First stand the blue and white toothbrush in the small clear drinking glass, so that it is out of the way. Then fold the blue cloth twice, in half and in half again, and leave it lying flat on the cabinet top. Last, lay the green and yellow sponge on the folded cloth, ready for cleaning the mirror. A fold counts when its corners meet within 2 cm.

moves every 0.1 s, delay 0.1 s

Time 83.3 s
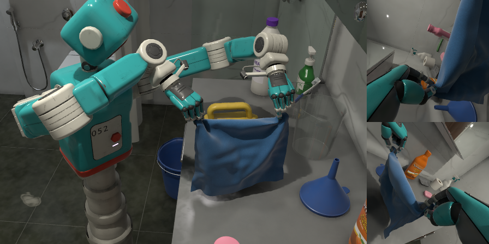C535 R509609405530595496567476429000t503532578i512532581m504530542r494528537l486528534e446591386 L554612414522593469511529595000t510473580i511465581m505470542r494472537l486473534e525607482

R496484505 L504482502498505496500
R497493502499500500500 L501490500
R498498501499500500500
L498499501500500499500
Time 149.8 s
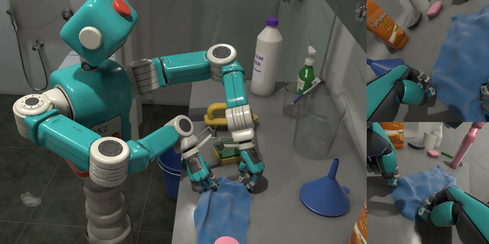C535 R521663410555583503506500400000t513526581i512536581m504530541r494528537l486527534e461629393 L539661408476596489429490570000t508473580i512463581m504471542r494472537l486472534e526612477

R498482498500498500500 L497481497
R497473498500497500500 L497473497500501499500
R497467499500497500500i500491496 L498467498
R499461498500496500500e498469496 L499460497499500499500
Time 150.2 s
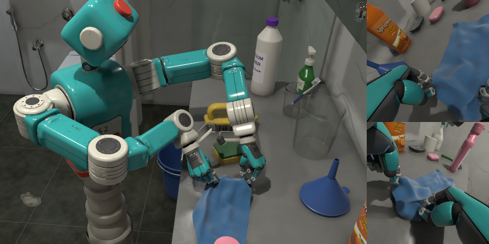C535 R521657409555584505508500400000t512526580i512535581m504530541r494528537l486528534e461625391 L539654407476597489429490570000t508473580i512463581m504471542r494472537l486472534e526610477

R500457497500496499500e497463496 L499457494
R499455496500496499500e494465498 L499455494499500499500
R498456495500496500500e492466499 L499455494
R499457495500496500500e491466502 L500455495499501499500
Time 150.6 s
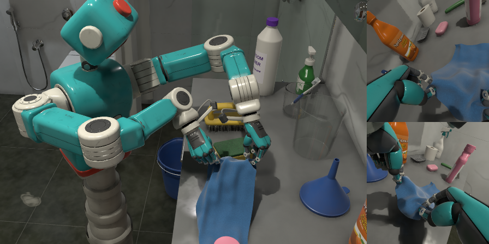C535 R521639408555583508514500401000t512526580i511535581m504530541r494528537l486528534e459612390 L539637405477597488429492570000t508473580i512463581m504471542r494472537l486472534e525604475

R500457496500496500500e490466505 L500455496
R499458497500495500500e490470506 L500456496499500499500
R498459497500495499500e490474506 L499457496
R497463496500496499500e491479507 L499461496499500499500
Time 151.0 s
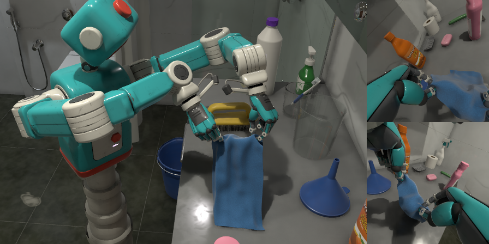C535 R521621406554584511520500402000t512526580i511535581m504530541r494528537l486528534e455597391 L540618403478597487430493571000t508473580i512463581m504471542r494472537l486472534e522597471

R497468496500497500500e493483508 L498466496
R498477498500498500500e496488507 L498475498
R499486499e498493505 L499485500
R499494500 L499494501
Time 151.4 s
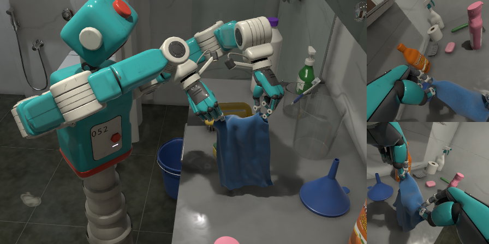C535 R521608405553583514525500403000t512526580i511535581m504530541r494528537l486528534e451589394 L540604401479597487430494571000t508473580i512463581m504471542r494472537l486472534e519591465

R498498500
hold
hold
hold
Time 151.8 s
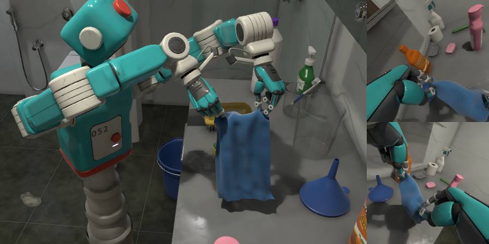C535 R521606405554583514525500403000t512526580i511535581m504530541r494528537l486528534e451588395 L540602401479597487430494571000t508473580i512463581m504471542r494472537l486472534e518591465

hold
hold
L499500500
hold
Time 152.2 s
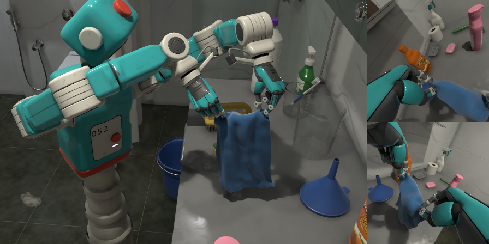C535 R521607405554583514525500403000t512526580i511535581m504530541r494528537l486528534e451588395 L540602401479597487430495571000t508473580i512463581m504471542r494472537l486472534e518591465

hold
hold
hold
hold
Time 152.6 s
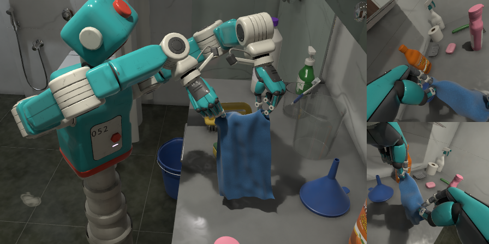C535 R521607405554583514525500403000t512526580i511535581m504530541r494528537l486528534e451588395 L541603401479597487430494571000t508473580i512463581m504471542r494472537l486472534e518591464

hold
hold
hold
hold
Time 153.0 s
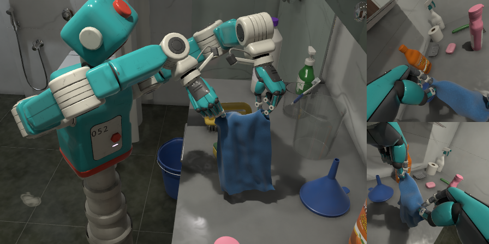C535 R521607405554583514525500403000t512526580i511535581m504530541r494528537l486528534e451588395 L541602401479597487430495571000t508473580i512463581m504471542r494472537l486472534e518591464

hold
hold
hold
hold
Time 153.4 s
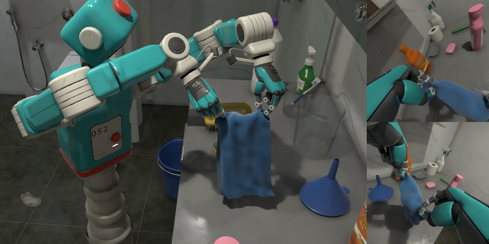C535 R521607405554583514525500403000t512526580i511535581m504530541r494528537l486528534e451588395 L541602401479597487430495571000t508473580i512463581m504471542r494472537l486472534e518591464

hold
hold
hold
hold
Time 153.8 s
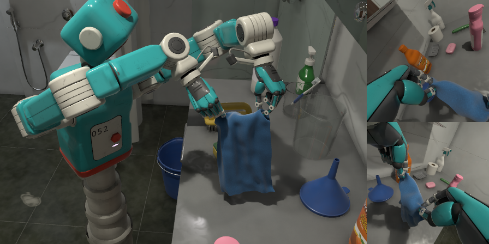C535 R521607405554583514525500403000t512526580i511535581m504530541r494528537l486528534e451588395 L541602401479597487430495571000t508473580i512463581m504471542r494472537l486472534e518591464

hold
hold
hold
hold
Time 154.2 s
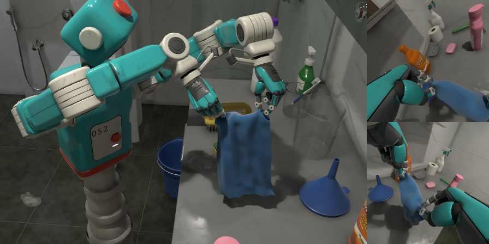C535 R521607405554583514525500403000t512526580i511535581m504530541r494528537l486528534e451588395 L541602401479597487430495571000t508473580i512463581m504471542r494472537l486472534e518591464

hold
hold
hold
hold
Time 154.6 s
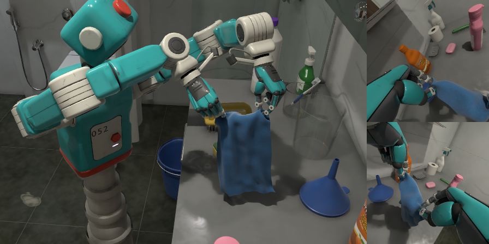C535 R521607405554583514525500403000t512526580i511535581m504530541r494528537l486528534e451588395 L541602401479597487430495571000t508473580i512463581m504471542r494472537l486472534e518591464

hold
hold
hold
R493504499500502499500 L491507497499504499500
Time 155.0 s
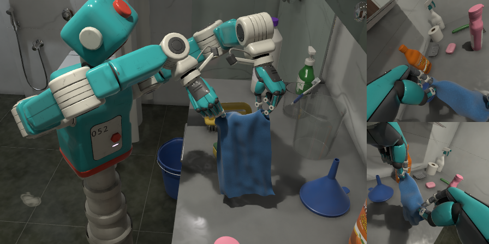C535 R521607405554583514525500403000t512526580i511535581m504530541r494528537l486528534e451588395 L541602401479597487430495571000t508473580i512463581m504471542r494472537l486472534e518591464

R488509497500505499500 L485515492499508499500
R485514488500505499500 L484520485500507500500
R486516480500503500500 L486520479
R487518475500502500500 L487519474500502500500
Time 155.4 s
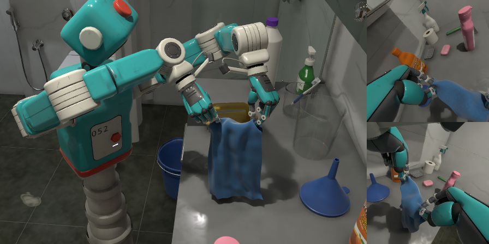C535 R518610403555583511520500402000t512526580i511535581m504530541r494528537l486528534e448588391 L537608398479597488435496576000t508473580i512463581m504471542r494472537l486472534e520593464

R489519475500502500500 L488519473500502500500e497503478
R491521474 L490522474e496504478
R491524474 L491525475500501500500
R491527473 L491527475
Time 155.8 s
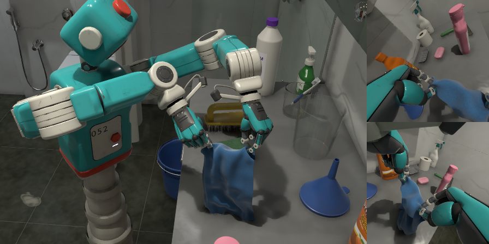C535 R514618392555583510517500402000t512526580i511535581m504530541r494528537l486528534e443593383 L532617386478597489437495578000t508473580i512463581m504471542r494472537l486472534e519594456

R490528473 L492527475
R489528474 L492527476
R489527475 L492528476
R491527476 L490528476
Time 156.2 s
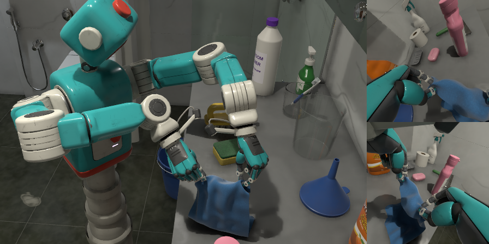C535 R510630380555583510518500402000t512526580i511535581m504530541r494528537l486528534e438599376 L530628375478597489438495578000t508473580i512463581m504471542r494472537l486472534e517599447

R492528476 L490528477
R493528477 L491528478
R494525482 L495527482
R501514500 L502518500
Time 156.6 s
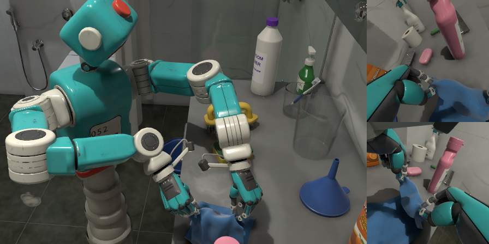C535 R507642369555583510518500402000t512526581i511535581m504530541r494528537l486528534e433607371 L527641365478597489438495578000t508473580i512463581m504471542r494472537l486472534e514606436

R509504517 L508508520
R513502525 L511505530e517495523
R511506525 L510508528
R509509521500501500500 L508511523
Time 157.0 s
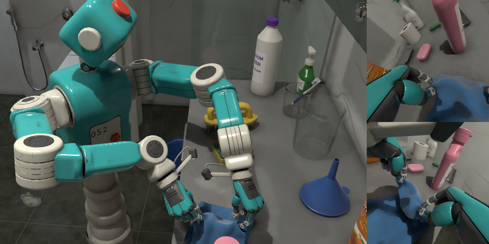C535 R510647373555583510518500402000t512526581i511535581m504530541r494528537l486528534e437609372 L530646369478597489438495578000t508473580i512463581m504471542r494472537l486472534e517608441

R507509516 L506511518
R503505509 L502507511
R500501504 L499502505
hold
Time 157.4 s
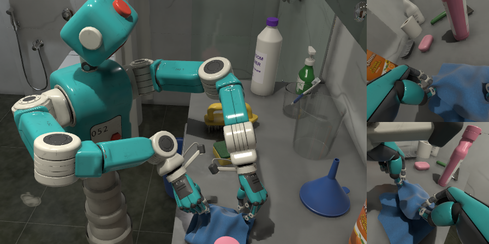C535 R514650380555583509517500401000t512526581i511535581m504530541r494528537l486528534e443611375 L533651376478597489438495578000t508473580i512463581m504471542r494472537l486472534e521608447

hold
hold
R499490503 L499490504
R500479506 L501479507
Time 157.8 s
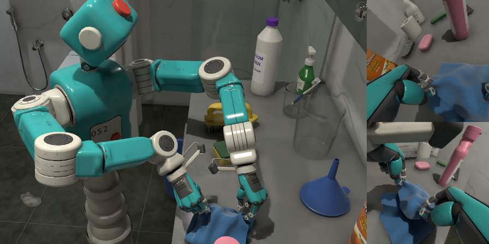C535 R514650380555583509517500401000t512526581i511535581m504530541r494528537l486528534e443611375 L533650376478597489438495578000t508473580i512463581m504471542r494472537l486472534e521608448

R500467510 L501467510
R500459513 L500459512
R500456514 L499456513
R501456514e503476513 L500457512
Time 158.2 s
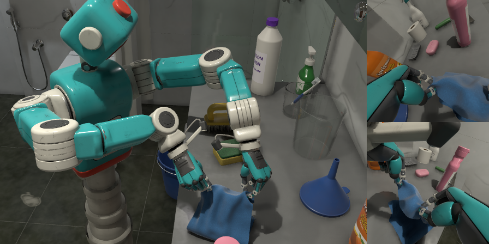C535 R514635384555583509517500401000t512526581i511535581m504530541r494528537l486528534e444604377 L534636380478597489438495578000t508473580i512463581m504471542r494472537l486472534e521603452

R501456513 L501458511e493484502
R500456513 L501457511
R500459515 L502458513
R502462517 L503462517
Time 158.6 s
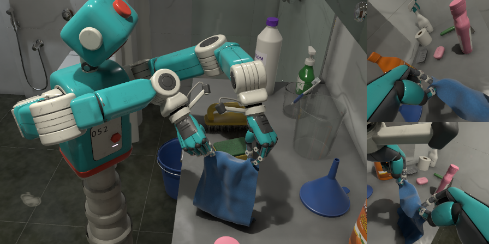C535 R515617390555583509517500401000t512526581i511535581m504530541r494528537l486528534e444594383 L535618385478597489438495578000t508473580i512463581m504471542r494472537l486472534e519596454

R504469520 L504470521
R504477522 L504478523
R505483524500499500500 L504484524
R505486525 L503487525
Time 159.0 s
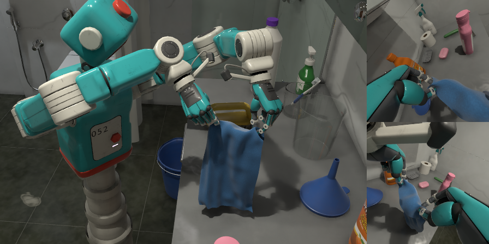C535 R518605399555583509517500401000t512526581i511535581m504530541r494528537l486528534e447588391 L538606393478597488438495578000t508473580i512463581m504471542r494472537l486472534e518592458

R504489524 L502490523
R502492520500499499500 L501492520
R500495511 L500495512
hold
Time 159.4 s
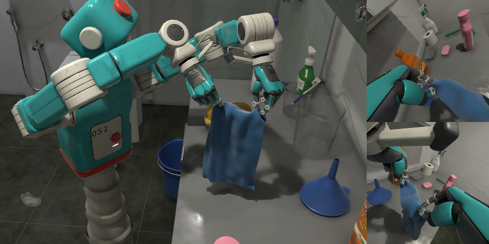C535 R520601408555583510518500402000t512526581i511535581m504530541r494528537l486528534e451586398 L539602403478597488438495578000t508473580i512463581m504471542r494472537l486472534e519592465

hold
hold
hold
hold
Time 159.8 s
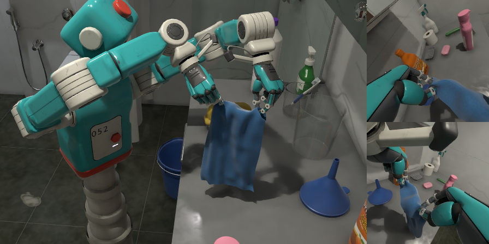C535 R520601408555583510518500402000t512526581i511535581m504530541r494528537l486528534e451586399 L539602403478597489438495578000t508473580i512463581m504471542r494472537l486472534e519592466

hold
hold
hold
hold
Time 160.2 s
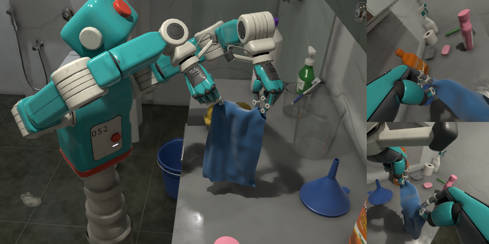C535 R520601408555583510518500402000t512526581i511536581m504530541r494528537l486528534e451586399 L539602403478597489438495578000t508473580i512463581m504471542r494472537l486472534e519592466

hold
hold
hold
hold
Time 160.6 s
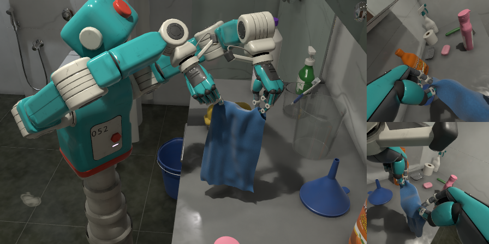C535 R520601408555583510518500402000t512526581i511536581m504530541r494528537l486528534e451586399 L539602403478597489438495578000t508473580i512463581m504471542r494472537l486472534e519592466

hold
hold
hold
hold
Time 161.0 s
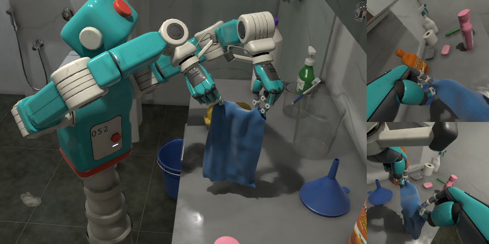C535 R520601408555583510518500402000t512526581i511536581m504530541r494528537l486528534e451586399 L539602403478597489438495578000t508473580i512463581m504471542r494472537l486472534e519592466

hold
hold
hold
hold
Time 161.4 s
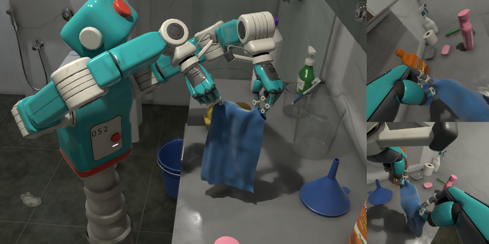C535 R520601408555583510518500402000t512526581i511536581m504530541r494528537l486528534e451586399 L539602403478597489438495578000t508473580i512463581m504471542r494472537l486472534e519592466

hold
hold
hold
hold
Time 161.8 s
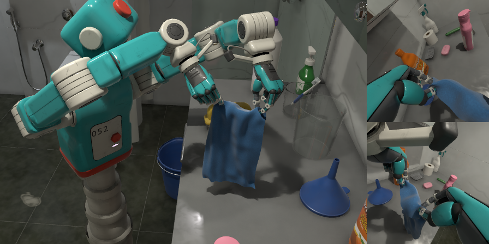C535 R520601408555583510518500402000t512526581i511536581m504530541r494528537l486528534e451586399 L539602403478597489438495578000t508473580i512463581m504471542r494472537l486472534e519592466

hold
hold
hold
hold
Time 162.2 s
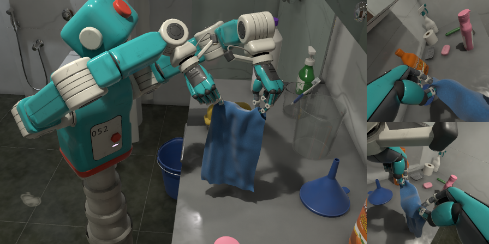C535 R520601408555583510518500402000t512526581i511536581m504530541r494528537l486528534e451586399 L539602403478597489438495578000t508473580i512463581m504471542r494472537l486472534e519592466

R499510506500497502500 L498506505501496501500
R500520509501494504500 L499513508502493503500e502502508
R498525501501494504500e501507491 L497517500502493503500
R494525489500496503500 L494519488501496502500
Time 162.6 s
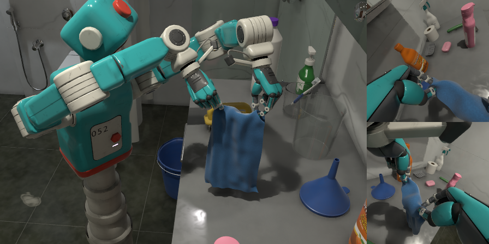C535 R520606410552585514524501403000t512526581i511536581m504530541r494528537l486528534e452587398 L540606404476596489433492574000t508473580i512463581m504471542r494472537l486472534e520592468

R491522478 L490520478501498501500
R490519473 L489520474
R489521472 L490521474
R489524474 L491523475
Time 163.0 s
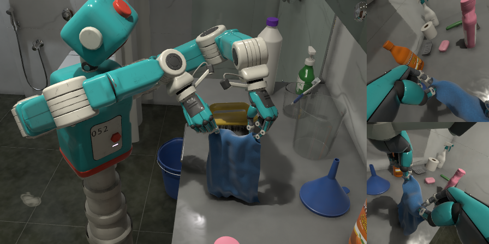C535 R518616401550585515526502403000t512526581i511536581m504530541r494528537l486528534e449590390 L536615395475596490431490572000t508473580i512463581m504471542r494472537l486472534e520593463

R489527474 L491526475
R489528473 L490529475
R490528473 L490529475
R491528474 L491529475
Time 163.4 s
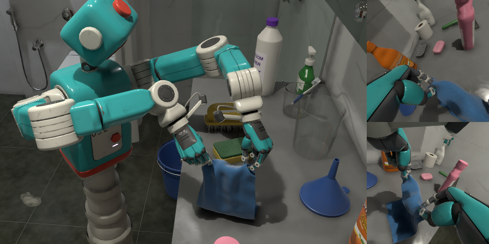C535 R514628389550586515526502403000t512526581i511536581m504530541r494528537l486528534e443596381 L533626384475596489431490572000t508473580i512463581m504471542r494472537l486472534e520597455

R491528474 L492528475
R490528474 L492528475
R491529474 L492528475
R492530477 L491527477
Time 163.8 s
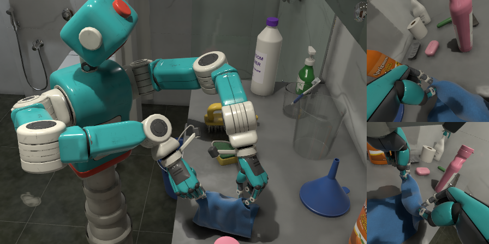C535 R511640378550586515526502403000t512526581i511536581m504530541r494528537l486528534e438603375 L531639373475596489431490572000t508473580i512463581m504471542r494472537l486472534e518603445

R496528487500501498500 L489519484500501499500
R500526498501501496500 L488510493502502499500
R503523507501501494500 L488504500502502500500e494501492
R505521510501502494500 L489501503502502500500e495497495
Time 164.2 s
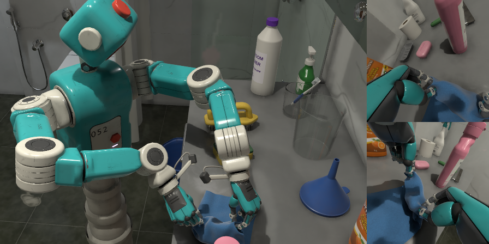C535 R510652373553583515525502403000t512526581i511536581m504530541r494528537l486528534e436611372 L527646366475597492432489573000t508473580i512463581m504471542r494472537l486472534e514608437

R506519510501502495500 L490499504502503500500
R505517509501502495500t500510496 L491498504502502500500
R502511506 L494499503501501500500
hold
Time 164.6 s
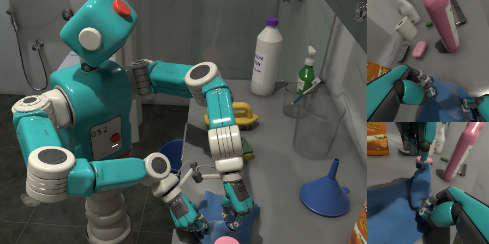C535 R513660377560579515523501403000t512526581i511536581m504530541r494528537l486528534e439617372 L523646367475597495435487575000t508474580i512464581m504471542r494472537l486472534e513606436

L498499502
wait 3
L499499503
hold
hold
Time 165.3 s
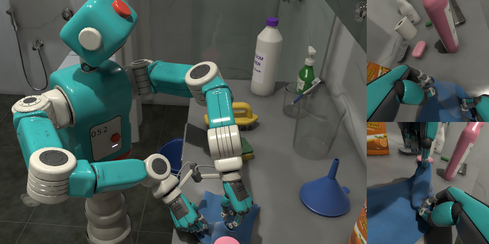C535 R513660377560579515523501403000t512526581i511536581m504530541r494528537l486528534e440618372 L523646367475597495435487575000t508474580i512464581m504471542r494472537l486472534e513606437

L498499502
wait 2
Rt499508497i501493497m500500501r500500501
Rt499499500i500501500m500499503r500499503l501499502
Rt498490501i499510501m500499506r500498506l501498504
Rt498487501i499513501m500499506r500499504l501498504
Rt499487501i499513501l500499503
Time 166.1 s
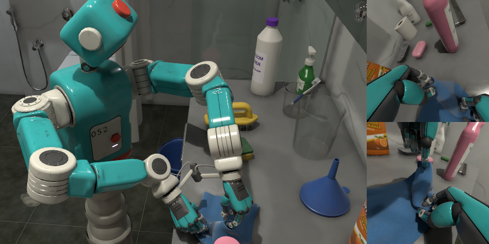C535 R513660377560579515523501403004t511521581i511541582m504529545r494527541l486526537e440618372 L523646367475597495435487575000t508474580i512464581m504471542r494472537l486472534e513606437

Rt500493501i500507501r500500501
Ri500502500m500500501r500500501
Rr500500501l500500501
R498494503t500501500i500499500r500500501 L499499501501501500500
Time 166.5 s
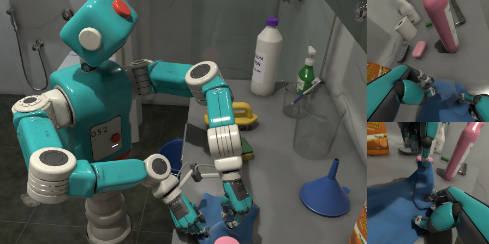C535 R513660377560579515523501403018t510512582i510550583m504528548r494527543l486526539e440618372 L523646367475597495435487575000t508474580i512464581m504471542r494472537l486472534e513606437

R496484507 L500497501502501500500
R502481513499500499500 L500497501502502500500
R514487519 L499497500502502500500
R525495524 L500497500502502500500
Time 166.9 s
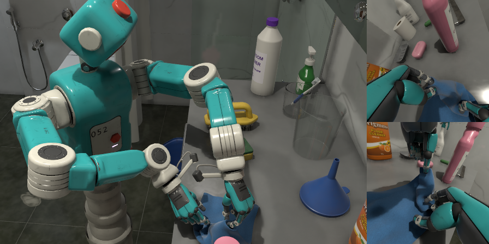C535 R514655380560579514523500403017t510512582i510549583m504528549r494527543l486526539e440616373 L524645367474597498437485576000t508474580i512464581m504471542r494472537l486472534e513606435

R531500526500499499500
R528503523 L499498501501501500500
R522503518 L498498501
R513502512
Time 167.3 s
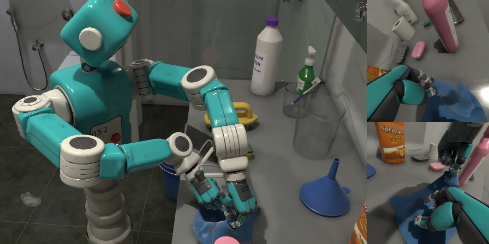C535 R526655390561578515523500403016t510513582i510549583m504528549r494527543l486526539e452617381 L524644366474597501438483577000t508474580i512464581m504471542r494472537l486472534e511607433

R505500506
hold
hold
hold
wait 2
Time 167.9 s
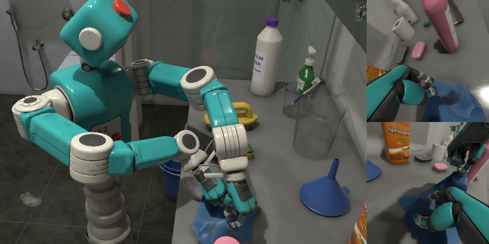C535 R529655392561578515523500403016t510513582i510549583m504528549r494527543l486526539e455618384 L524644366474597501438483577000t508474580i512464581m504471542r494472537l486472534e511607433

L497499502
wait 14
R500506501
R502512502e504515504
R503514503e504518505
R502512502e503515504
